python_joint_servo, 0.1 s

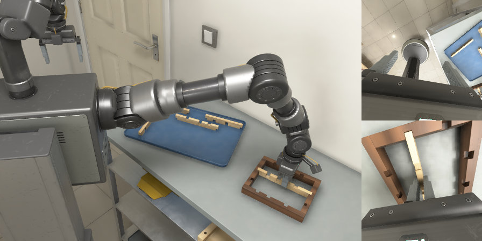R joints 32 116 -103 88 -21 23 27, 32 -780 30, 0 -1 -100, -74 67 -1, 11. L joints 144 -6 -122 93 -47 52 -165, 457 -21 340, 0 0 -100, 0 -100 0, 110. Torso joints 783. Base. Camera -700 -297 938, 77 -11 -62, -13 -99 1
right.servo_j([0.554, 2.030, -1.806, 1.535, -0.375, 0.407, 0.468])
right.gripper.move(0.011)
left.servo_j([2.517, -0.107, -2.121, 1.630, -0.816, 0.899, -2.887])
left.gripper.move(0.110)
torso.move(0.783)
base.move(0.000, 0.000, 0.000)

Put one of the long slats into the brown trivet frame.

right.servo_j([0.566, 2.017, -1.826, 1.515, -0.361, 0.428, 0.465])
right.gripper.move(0.000)
left.servo_j([2.518, -0.110, -2.120, 1.627, -0.817, 0.901, -2.886])
